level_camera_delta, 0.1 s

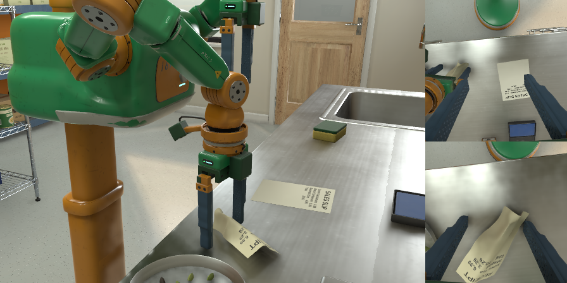R 20 359 616, 1 100 2, 58 -2 82, 80. L 44 150 758, 0 100 0, 40 0 92, 80. Camera 374, 0 33 95, 100 -1 0

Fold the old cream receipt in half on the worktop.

R511499498500517500500 L500500500
